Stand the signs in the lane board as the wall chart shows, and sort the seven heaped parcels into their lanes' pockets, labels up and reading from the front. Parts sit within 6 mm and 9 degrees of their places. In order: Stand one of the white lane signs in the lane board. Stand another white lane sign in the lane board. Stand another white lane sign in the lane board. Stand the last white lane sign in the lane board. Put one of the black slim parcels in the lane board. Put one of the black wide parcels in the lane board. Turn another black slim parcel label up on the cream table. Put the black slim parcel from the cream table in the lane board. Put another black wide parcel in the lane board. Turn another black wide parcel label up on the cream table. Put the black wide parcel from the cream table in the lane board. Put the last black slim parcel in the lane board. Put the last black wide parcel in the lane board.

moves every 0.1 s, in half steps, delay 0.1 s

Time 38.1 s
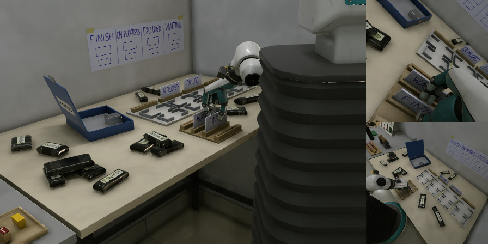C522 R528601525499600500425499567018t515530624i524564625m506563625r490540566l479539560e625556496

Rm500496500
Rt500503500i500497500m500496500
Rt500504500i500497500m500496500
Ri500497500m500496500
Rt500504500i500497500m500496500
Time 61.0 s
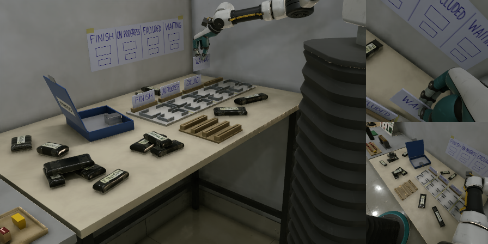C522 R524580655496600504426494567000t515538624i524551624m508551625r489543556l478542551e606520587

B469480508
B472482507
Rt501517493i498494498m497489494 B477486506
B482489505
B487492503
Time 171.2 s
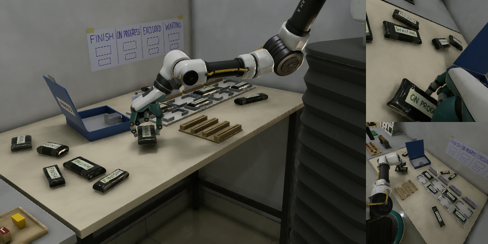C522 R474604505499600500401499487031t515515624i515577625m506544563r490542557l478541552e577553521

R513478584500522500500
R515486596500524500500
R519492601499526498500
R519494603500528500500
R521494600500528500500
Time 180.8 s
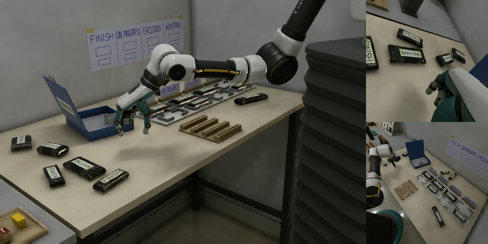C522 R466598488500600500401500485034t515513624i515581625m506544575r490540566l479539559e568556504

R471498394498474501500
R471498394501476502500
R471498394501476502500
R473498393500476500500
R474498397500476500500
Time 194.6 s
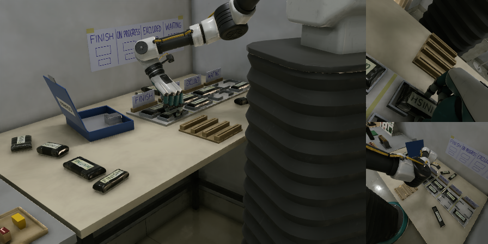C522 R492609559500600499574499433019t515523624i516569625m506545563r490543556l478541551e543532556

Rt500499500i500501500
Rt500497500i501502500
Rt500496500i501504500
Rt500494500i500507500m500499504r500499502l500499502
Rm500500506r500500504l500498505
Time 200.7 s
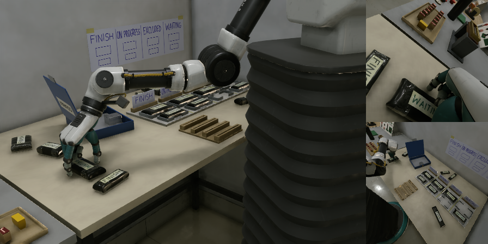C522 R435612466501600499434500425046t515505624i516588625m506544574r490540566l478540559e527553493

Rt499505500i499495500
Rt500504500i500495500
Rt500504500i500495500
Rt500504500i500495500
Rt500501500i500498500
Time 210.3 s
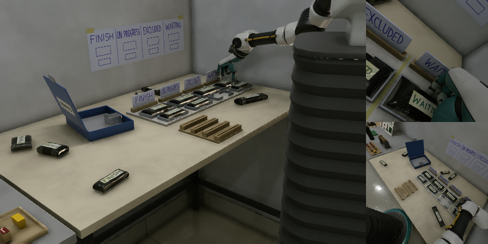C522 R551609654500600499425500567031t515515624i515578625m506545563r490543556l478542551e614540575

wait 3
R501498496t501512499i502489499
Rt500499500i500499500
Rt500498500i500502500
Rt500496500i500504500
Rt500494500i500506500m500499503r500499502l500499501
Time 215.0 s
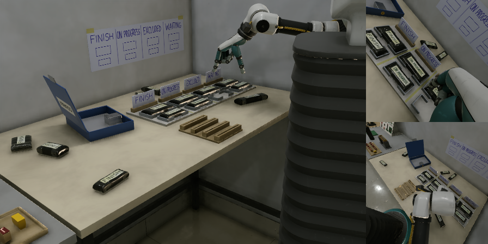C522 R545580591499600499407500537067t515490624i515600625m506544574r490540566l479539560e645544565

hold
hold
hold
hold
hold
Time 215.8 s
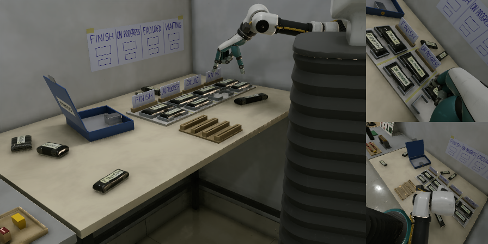C522 R544580591499600499407500537067t515490624i515600625m506544574r490540566l479539560e645545565

done
